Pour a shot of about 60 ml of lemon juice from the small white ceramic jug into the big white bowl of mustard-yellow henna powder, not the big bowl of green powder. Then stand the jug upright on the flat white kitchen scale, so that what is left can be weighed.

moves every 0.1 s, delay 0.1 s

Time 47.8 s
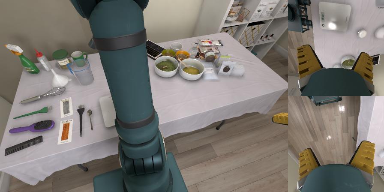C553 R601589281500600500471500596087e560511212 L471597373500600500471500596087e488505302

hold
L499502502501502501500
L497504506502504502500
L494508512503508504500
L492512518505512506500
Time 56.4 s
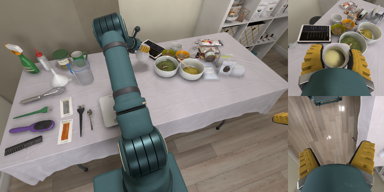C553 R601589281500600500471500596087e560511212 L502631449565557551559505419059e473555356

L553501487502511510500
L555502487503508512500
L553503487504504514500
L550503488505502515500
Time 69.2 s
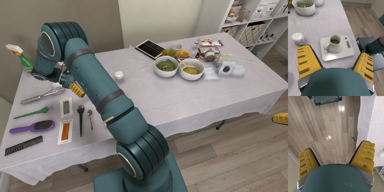C553 R601589281500600500471500596087e560512212 L427632367584554503504500400087e445551338

hold
hold
hold
hold
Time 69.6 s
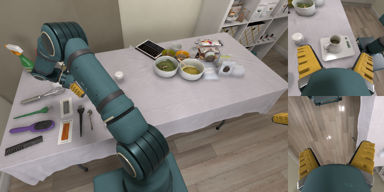C553 R601589281500600500471500596087e560511212 L427632367584554504504500400087e445551338

hold
hold
hold
hold
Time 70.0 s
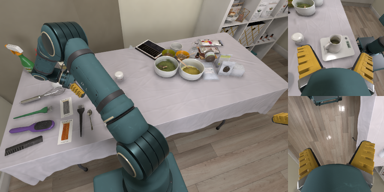C553 R601589281500600500471500596087e560511212 L427632367584554504504500400087e445552338

hold
hold
hold
hold
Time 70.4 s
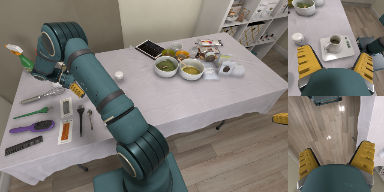C553 R601589281500600500471500596087e560511212 L427632367584554504504500400087e445552338

done
